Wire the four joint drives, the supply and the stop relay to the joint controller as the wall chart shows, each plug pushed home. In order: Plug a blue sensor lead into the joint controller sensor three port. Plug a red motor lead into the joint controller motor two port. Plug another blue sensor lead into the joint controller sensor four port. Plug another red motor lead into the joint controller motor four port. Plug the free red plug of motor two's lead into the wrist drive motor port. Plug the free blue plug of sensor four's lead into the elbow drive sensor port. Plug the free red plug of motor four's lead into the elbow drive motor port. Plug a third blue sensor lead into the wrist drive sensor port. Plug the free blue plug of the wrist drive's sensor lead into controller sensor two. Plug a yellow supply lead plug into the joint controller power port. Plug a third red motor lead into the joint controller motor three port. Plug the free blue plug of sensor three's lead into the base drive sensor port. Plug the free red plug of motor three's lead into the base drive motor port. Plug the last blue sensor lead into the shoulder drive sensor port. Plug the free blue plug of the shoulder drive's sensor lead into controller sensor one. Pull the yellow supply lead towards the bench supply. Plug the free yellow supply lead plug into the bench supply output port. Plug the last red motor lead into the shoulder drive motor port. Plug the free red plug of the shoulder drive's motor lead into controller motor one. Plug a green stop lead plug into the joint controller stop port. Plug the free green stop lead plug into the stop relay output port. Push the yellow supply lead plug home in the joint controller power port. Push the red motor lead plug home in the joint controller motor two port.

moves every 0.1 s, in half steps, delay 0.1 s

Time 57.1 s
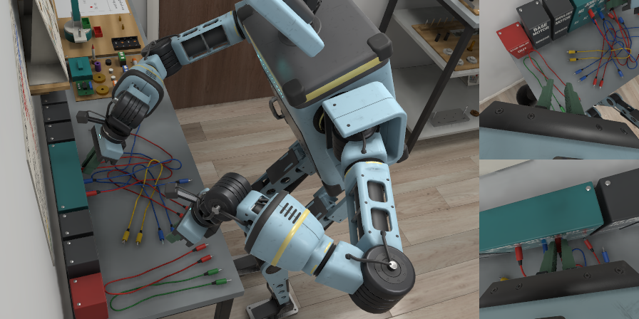C546 R431758474449584481465500594010e468727560 L492734415454586519538500593023e586695371

hold
hold
hold
R503498503500502500512
R501498503
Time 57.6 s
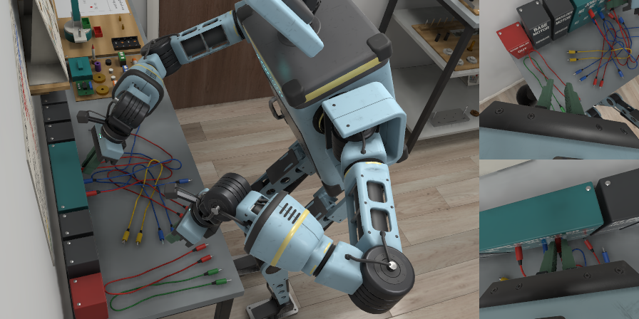C546 R431758474449584481465500594014e469727560 L492734415454586519538500593023e586695371

hold
hold
hold
hold
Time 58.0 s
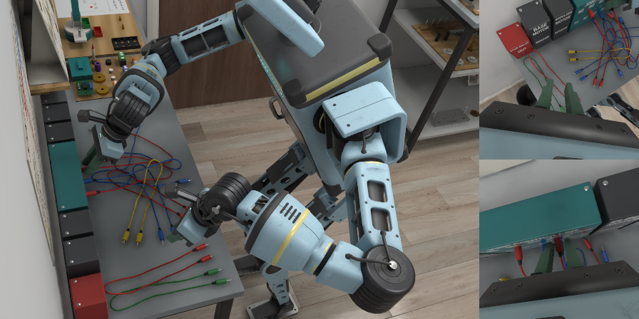C546 R431758474449584481466500594022e469727560 L492734415454586519538500593023e586695371

hold
R509486503
R516468508501498498500
R514456526501488498500
R503458546503476497500
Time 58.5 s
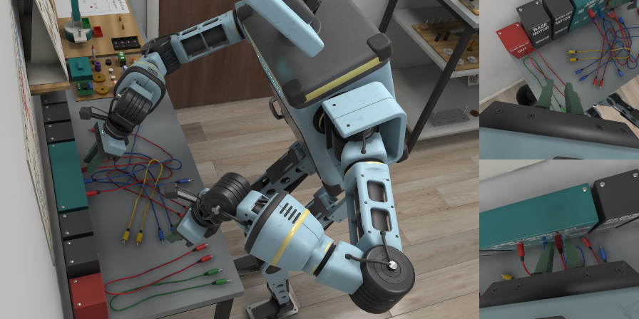C546 R433753475450584480464500593022e467725563 L492734415453586519538500593023e586695371

R479486563504464495500
R460520569505458493500
R464552553504466495500
R480566525501482498500e511514540
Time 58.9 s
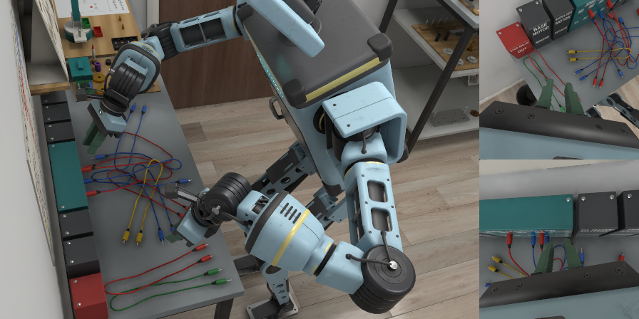C546 R428753489459586471441499581022e467725580 L492733415453586519538500593023e586695371

R495562509501492498500
R499544504
R502526501500498500500
hold
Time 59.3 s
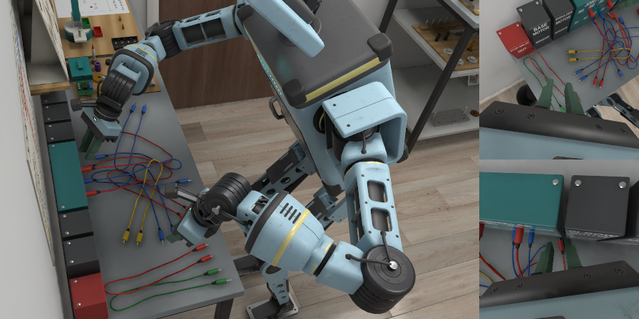C546 R427765491462587469436500577022e469728582 L492734415453586519538500593023e586695371

hold
hold
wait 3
R500516500
R501534498
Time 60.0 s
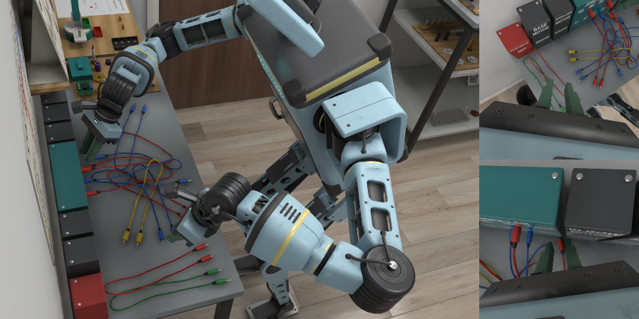C546 R427766491462587468436500576022e469728582 L492733415453586519538500593023e586695371

R501542498499500502500
R498538499
R500532500
R500522500
